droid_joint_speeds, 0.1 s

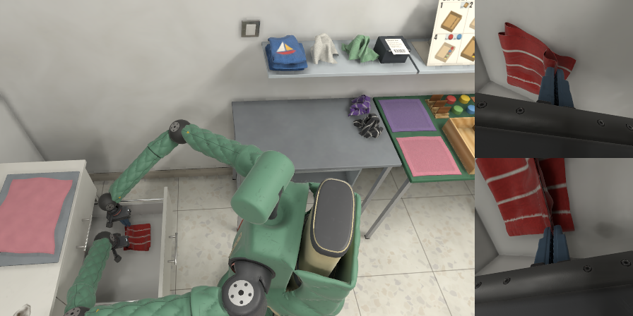R joints 77 27 -112 77 -82 70 -64, 785 -131 423, -29 1 -96, 89 37 -26, 3. L joints 79 24 -117 87 101 -42 -11, 741 -24 425, -11 -37 -92, 89 37 -26, 3. Torso joints 455. Base. Camera 57 553 2120, 13 -60 -79, -97 -26 3

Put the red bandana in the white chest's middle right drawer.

[-0.05, -0.05, 0.00, -0.11, 0.00, -0.02, -0.05, 0.96, -0.07, -0.01, 0.03, -0.10, 0.02, -0.01, -0.09, 0.98, 0.001, 0.000, 0.000, 0.00]
